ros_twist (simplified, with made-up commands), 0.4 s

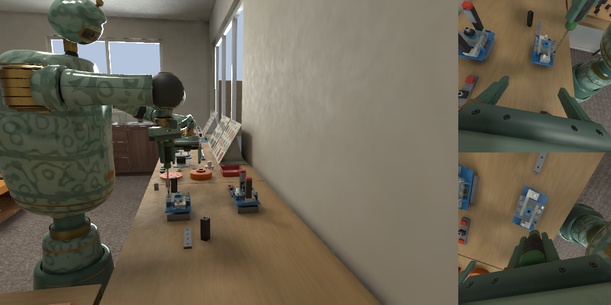R 335 62 988, 4 -3 -100, -76 -64 -1, 29. L 397 241 940, 0 -71 -71, -100 0 0, 100. Base. Camera 455 -958 1216, 11 97 -20, 99 -11 1

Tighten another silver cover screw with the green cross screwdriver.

right_twist: {linear: {x: 0.000, y: 0.000, z: 0.002}, angular: {x: -0.01, y: 0.01, z: -2.14}}
right_gripper: {position: 0.000}
left_twist: {linear: {x: 0.000, y: 0.000, z: 0.000}, angular: {x: 0.00, y: 0.00, z: 0.00}}
left_gripper: {position: 0.100}
cmd_vel: {linear: {x: 0.000, y: 0.000}, angular: {z: 0.000}}
